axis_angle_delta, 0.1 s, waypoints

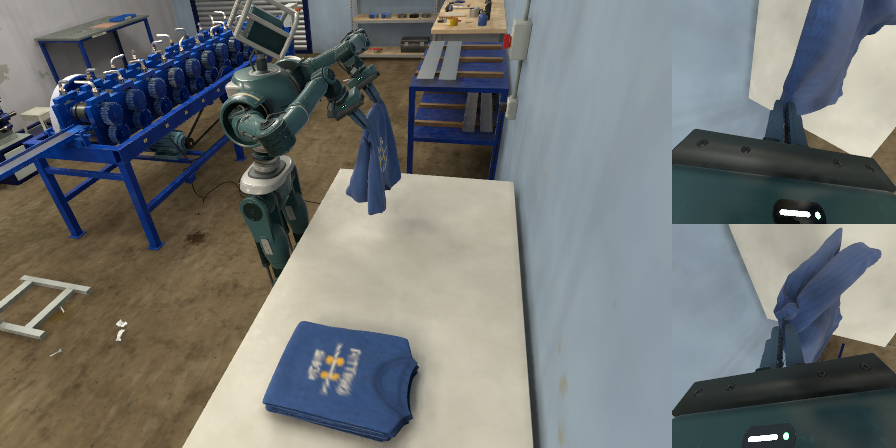R 420 -106 1243, 54 27 -79, -83 0 -57, 6. L 426 91 1247, 57 -9 -82, -82 0 -57, 5. Base. Camera 732 -1441 1817, -26 77 -58, 96 27 -7

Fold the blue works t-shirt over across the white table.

right position: 0.0 0.0 0.0; rotation: 0.36 -0.24 -0.90 0.1; gripper: 0.7
left position: 0.0 0.1 0.0; rotation: -0.83 0.47 0.31 0.1; gripper: 0.0
base: 0.0 -0.1 0.0
